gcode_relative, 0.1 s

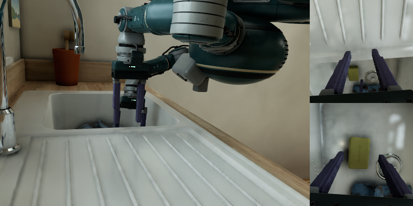R 290 134 72, -10 27 -96, 75 66 10, 75. L 186 321 208, 0 0 -100, 70 71 0, 45. Camera -131 847 395, 41 -88 -23, -90 -44 7

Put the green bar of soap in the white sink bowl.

T1 G91 G1 X6.1 Y-5.8 Z20.0 A0.0 B0.0 C0.0 S79.0
